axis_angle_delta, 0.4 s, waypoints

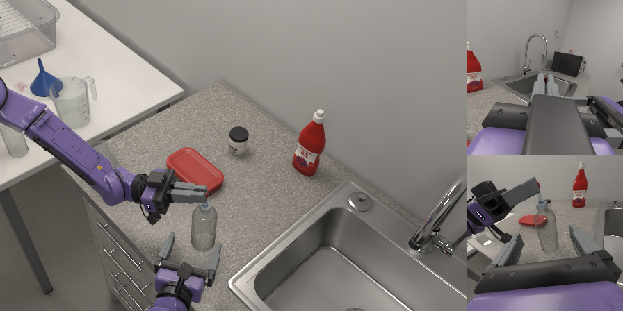R 538 -135 115, 84 53 -14, 53 -85 0, 94. L 602 -82 191, 52 -83 22, -85 -53 -1, 7. Camera 175 -523 975, 52 44 -73, 71 -70 8

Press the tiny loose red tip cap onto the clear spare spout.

right position: 0.0 0.0 0.0
left position: 0.0 0.0 -0.4; gripper: 0.5
